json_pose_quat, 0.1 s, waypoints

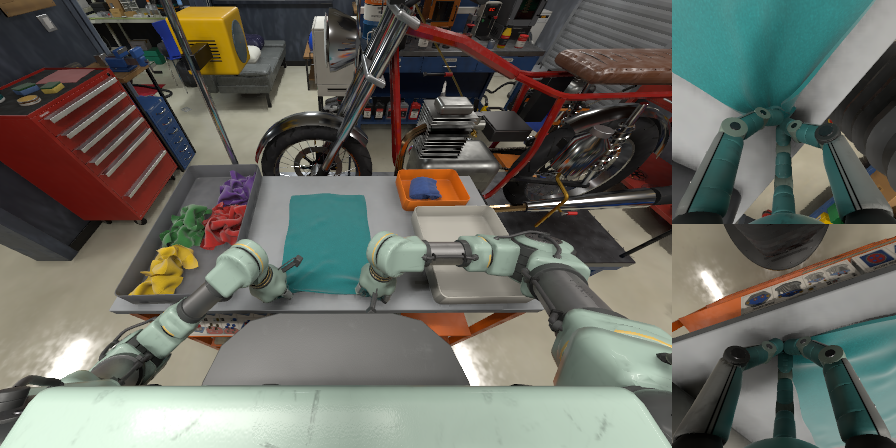R 341 -101 901, 4 3 -100, 74 68 5, 1, tips 0 -10 147, 8 4 144, -6 5 144. L 339 156 900, 12 -12 -99, -45 -89 5, 0, tips 0 3 144, 14 -2 146, -4 -3 145. Base. Head 0 52. Camera 100 0 1532, 61 0 -79, 0 -100 0
{"right": {"position": [0.341, -0.101, 0.901], "rotation": [0.011, 0.402, 0.915, 0.024], "gripper": 0.001, "thumb": [0.000, -0.010, 0.147], "index": [0.008, 0.004, 0.144], "middle": [-0.006, 0.005, 0.144]}, "left": {"position": [0.339, 0.156, 0.900], "rotation": [0.044, 0.970, -0.227, 0.070], "gripper": 0.000, "thumb": [0.000, 0.003, 0.144], "index": [0.014, -0.002, 0.146], "middle": [-0.004, -0.003, 0.145]}, "base": [0.000, 0.000, 0.000], "head": [0.000, 0.907]}

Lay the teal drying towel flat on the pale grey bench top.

{"right": {"position": [0.341, -0.101, 0.899], "rotation": [0.011, 0.403, 0.915, 0.025], "gripper": 0.008, "thumb": [0.000, -0.019, 0.145], "index": [0.015, 0.009, 0.145], "middle": [-0.015, 0.009, 0.144]}, "left": {"position": [0.340, 0.156, 0.899], "rotation": [0.047, 0.970, -0.227, 0.075], "gripper": 0.007, "thumb": [0.000, 0.018, 0.146], "index": [0.015, -0.008, 0.145], "middle": [-0.014, -0.009, 0.145]}, "head": [-0.001, 0.907]}
